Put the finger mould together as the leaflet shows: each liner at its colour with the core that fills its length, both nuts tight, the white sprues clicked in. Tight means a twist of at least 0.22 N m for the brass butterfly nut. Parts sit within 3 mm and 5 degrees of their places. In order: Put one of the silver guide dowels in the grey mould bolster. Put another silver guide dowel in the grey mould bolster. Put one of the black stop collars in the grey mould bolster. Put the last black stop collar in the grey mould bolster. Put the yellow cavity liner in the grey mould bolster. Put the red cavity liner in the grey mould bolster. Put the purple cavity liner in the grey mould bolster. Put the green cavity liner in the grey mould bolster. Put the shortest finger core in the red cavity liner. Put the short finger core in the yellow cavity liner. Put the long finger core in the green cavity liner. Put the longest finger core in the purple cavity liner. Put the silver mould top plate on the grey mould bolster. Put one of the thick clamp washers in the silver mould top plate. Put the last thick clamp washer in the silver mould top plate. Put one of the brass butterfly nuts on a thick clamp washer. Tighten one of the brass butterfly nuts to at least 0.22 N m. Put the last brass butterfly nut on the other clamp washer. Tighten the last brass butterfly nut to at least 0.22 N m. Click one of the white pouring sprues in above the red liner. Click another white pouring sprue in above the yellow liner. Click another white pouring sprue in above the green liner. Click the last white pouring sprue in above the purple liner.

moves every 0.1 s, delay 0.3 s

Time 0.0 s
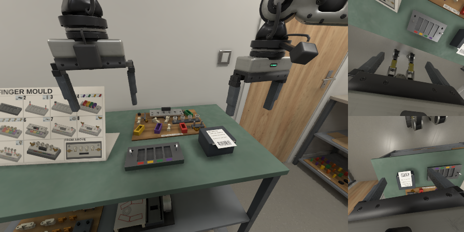C528 R548536328500600500405500470110e603491282 L462528317500600500595500531110e417487262 E483529

hold
B501500504
B505500514
B510500528
B515501541
R498500501 L498501501 B519501552
L498500500 B522501561
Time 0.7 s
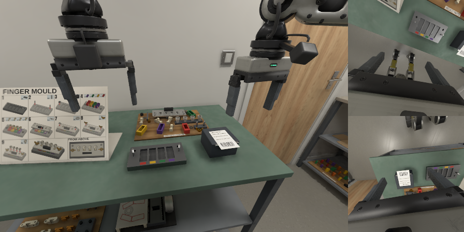C528 R548536328500600500405500470110e604491280 L461528317500600500595500531110e417487262 E483529

R499500501 B524501568
B525502571
B525502572
B525502570
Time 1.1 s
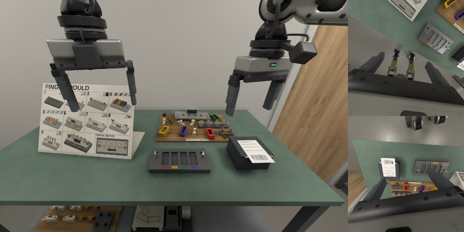C528 R548536328500600500405500470110e605491278 L461528317500600500595500531110e418487263 E483529

B523501566
B521501558
B517501548
B513501537
